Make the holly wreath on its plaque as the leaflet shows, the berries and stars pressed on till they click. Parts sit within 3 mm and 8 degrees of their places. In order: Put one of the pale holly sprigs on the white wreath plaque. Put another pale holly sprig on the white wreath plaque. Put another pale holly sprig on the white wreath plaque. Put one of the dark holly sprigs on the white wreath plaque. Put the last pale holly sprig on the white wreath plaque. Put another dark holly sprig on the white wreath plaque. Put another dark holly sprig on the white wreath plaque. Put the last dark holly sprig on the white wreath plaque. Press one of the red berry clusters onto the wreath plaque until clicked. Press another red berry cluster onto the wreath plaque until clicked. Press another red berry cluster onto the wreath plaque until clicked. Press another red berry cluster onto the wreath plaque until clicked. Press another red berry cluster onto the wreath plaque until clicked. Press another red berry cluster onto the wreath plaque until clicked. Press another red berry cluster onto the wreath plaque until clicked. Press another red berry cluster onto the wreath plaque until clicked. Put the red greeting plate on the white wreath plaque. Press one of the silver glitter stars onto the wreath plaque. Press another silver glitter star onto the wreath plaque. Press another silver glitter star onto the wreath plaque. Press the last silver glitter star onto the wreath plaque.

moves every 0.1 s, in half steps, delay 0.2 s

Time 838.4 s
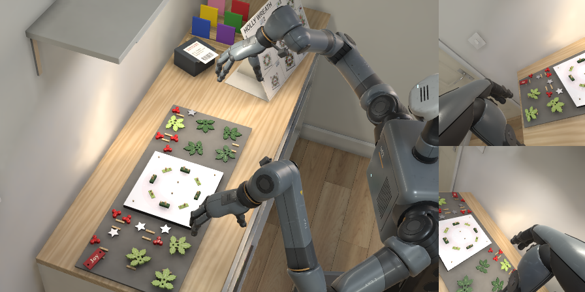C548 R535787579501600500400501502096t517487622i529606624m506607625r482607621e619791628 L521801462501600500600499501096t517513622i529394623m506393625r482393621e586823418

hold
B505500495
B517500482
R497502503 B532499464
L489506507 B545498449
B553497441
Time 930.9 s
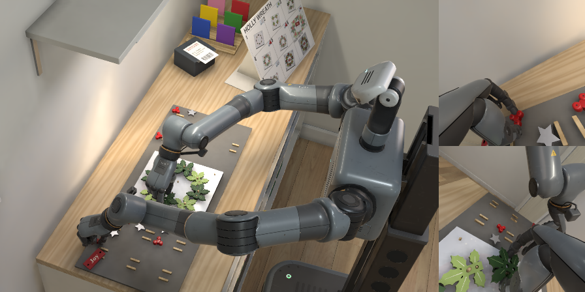C548 R486857518500600501452501413023t516518623i526570624m506545563r487542557e563817597 L436863486502600500600498495007t516470623i525437625m506455564r486457557e530779439

R502506499
R502508499
R500508500
R500506500
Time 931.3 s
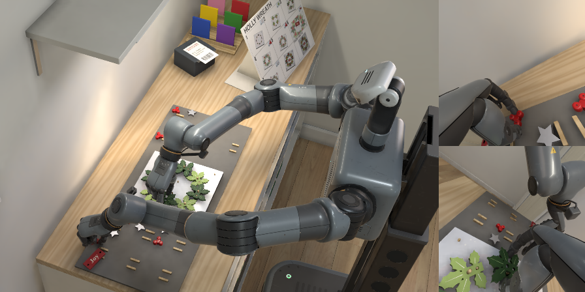C548 R486858518500600501448501414023t516518623i526570624m506545563r487542557e563818598 L436863486502600500600498495007t516470623i525437625m506455564r486457557e530779439

R501508502
R503510501
R500510500
R500508500
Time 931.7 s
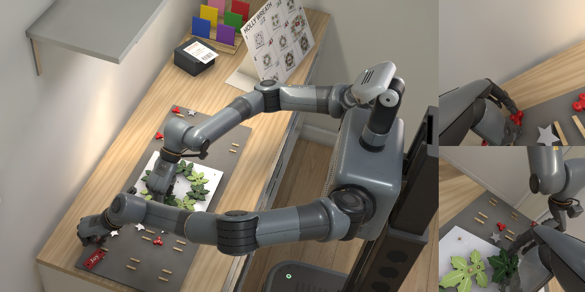C548 R486860518501600501449501414023t516518623i526569624m506545563r487542557e564819598 L436863486502600500600498495007t516470623i525437625m506455564r486457557e530779439

R500508500
R500508500
hold
Lt503489497i499513495
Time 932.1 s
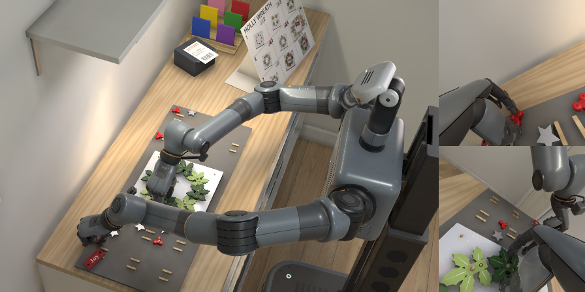C548 R486862518500600501449501414023t516518623i526569624m506545563r487542557e564820597 L436863486502600500600498495007t516470623i525437625m506455564r486457557e530779439

Rt503512499r500501500
hold
Rt502507499i499493499
Rt500501500i500499500r500499500
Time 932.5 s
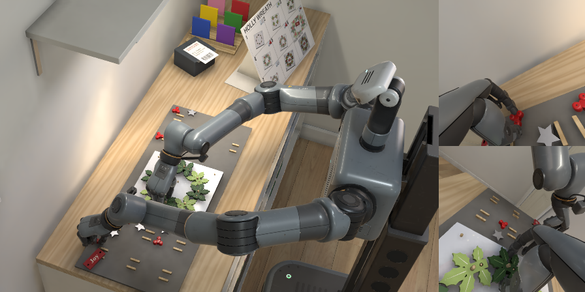C548 R486862518500600501449501414023t516518623i526569624m506545563r487542557e564820597 L436863486502600500600498495007t517470623i525438624m506455564r486457557e530779439

Rt500499500i500501500
Rt500498500i500501500
Rt500498500i500502500
Rt500498500i500503500
Rt501495500i501508500m500499503r500499503
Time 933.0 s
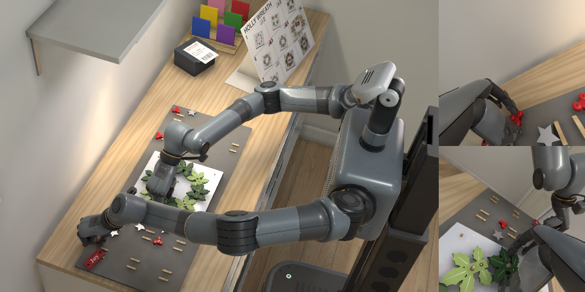C548 R486862518500600501449501414026t516515623i526572625m506545563r487542557e564820597 L436863486502600500600498495007t517470623i525438624m506455564r486457557e530779439

Rt501494500i501509500m500500506r500499505
Rt501497500i501506500m500501507r500498506
Rt500501500m500500506r500499506
R500498500t500502500m500500505r500500505
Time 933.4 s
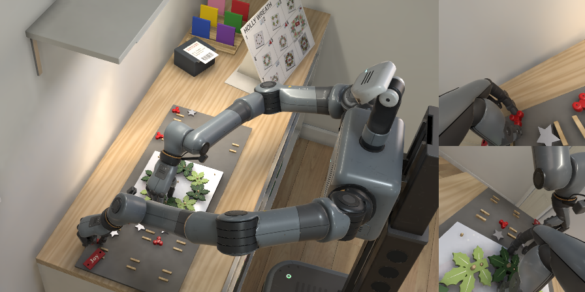C548 R486862518500600501449501414035t516511624i527579625m506544567r487541560e564820597 L436863486502600500600498495007t517470623i525438624m506455564r486457557e530779439

R500492500m500499504
R500486500
R501480502r500500501
R501482502m500500501
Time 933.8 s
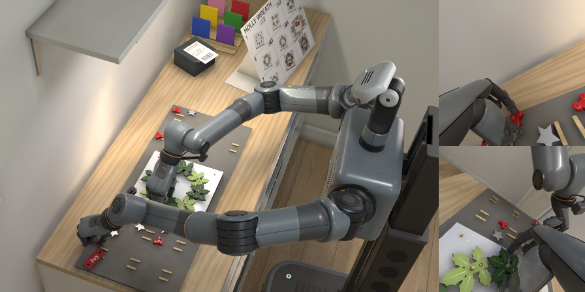C548 R486861518500600501449501414034t517512624i527580625m506544574r487540566e564820597 L436863486502600500600498495007t517470623i525438624m506455564r486457557e530779439

R500490500
hold
hold
R500494509499508498500t500501500i500498500 L508486503500504500500
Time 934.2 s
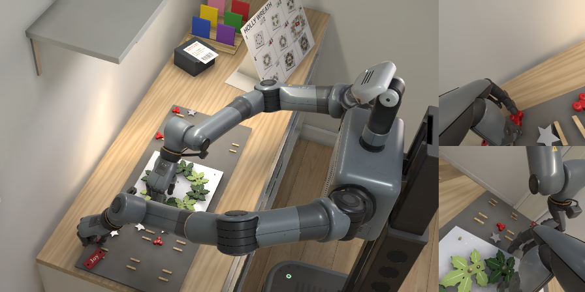C548 R486858518500600501449501414034t517512624i527580625m506544575r487540567e564818598 L436863486502600500600498495007t517470623i525438624m506455564r486457557e530779439

R502488521500518500500t500507500i499493500e506492521 L521470510500512500500
R503482550500542500500i499492500 L550454524500526500500
R503482577500564500500t501504500i500496500m500500499 L581448540500540500500
R504488597500580500500t501500500i500499500m500500501 L601456552500550500500
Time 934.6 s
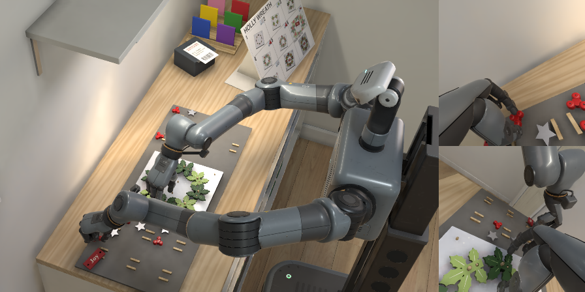C548 R485856523501600501435501424026t517517624i526575625m506544575r487540567e566818603 L442858489502600500599498485007t517470623i525438624m506455564r486457557e533775434

R504494608500588500500t500503500i500496500m500500501 L611472563500556500500e533468463
R501502612500592500500m500500501 L614488565501560497500e527474473
R499506613502592499500t500504500 L617500562501560497500e521482480
R500504614502592499500t500501500i500499500m500500499 L617504557501558497500e516484487
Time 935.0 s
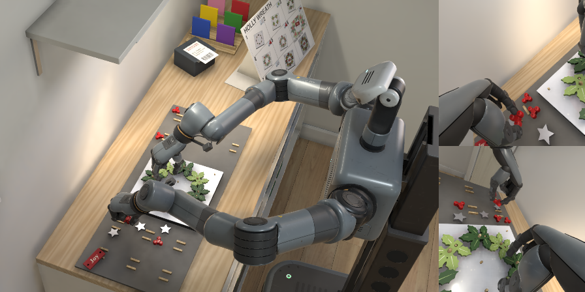C548 R485854546501600500403501478022t517519624i526571625m506544575r487540567e575820614 L464851502501600499585499447007t517470623i525438624m506455564r486457557e540769426

R502504614502590499500t500505499i499495499m500500498r500500499 L614502556499558498500e511484495
R502518605502586499500t500501500i500499500m500500499r500500501 L608502553500554500500e506482504
R503536593502576499500t500502500i500498500r500501500 L597506549502548499500e502486508
R501538564502552499500t500506499i499495499m500500499r500500498 L566510536501534497500
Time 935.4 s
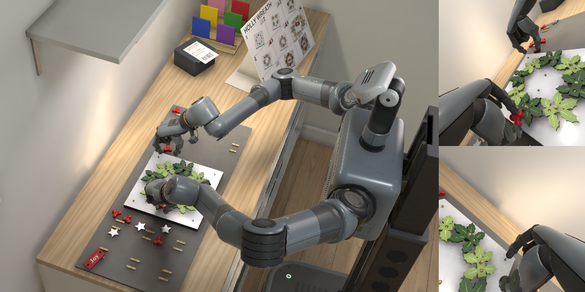C548 R483855568501600499407501536017t517523623i525568624m506544574r487540566e579822617 L486851513500600498559499419007t517470623i525438624m506455564r486457557e542766424

R502532535502528499500t500501500i500502500m500500501r500499500 L535512520501518497500
R502518513r500499501 L514508506499508498500
R501506502502502499500
hold
